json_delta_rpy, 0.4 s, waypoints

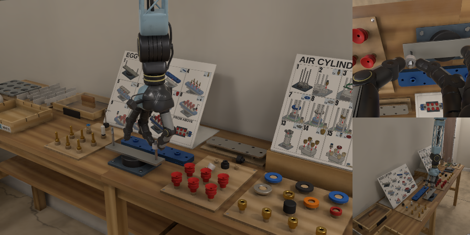R 603 -89 886, 0 0 -100, 19 98 0, 17, tips 0 -22 176, 30 95 176, 0 18 178, -30 95 176. Base. Camera -279 -722 1381, 79 50 -36, 53 -85 -1

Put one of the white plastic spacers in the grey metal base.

{"arm": {"position": {"x": 0.6, "y": 0.8, "z": -11.1}, "rotation": {"roll": 0.0, "pitch": -0.1, "yaw": 0.0}, "grip": 0.01, "thumb": {"thumb_x": 0.0, "thumb_y": 4.9, "thumb_z": -1.4}, "index": {"index_x": 0.0, "index_y": -0.4, "index_z": 0.2}, "middle": {"middle_x": 0.0, "middle_y": -7.6, "middle_z": -2.4}, "ring": {"ring_x": 0.0, "ring_y": -0.4, "ring_z": 0.2}}}
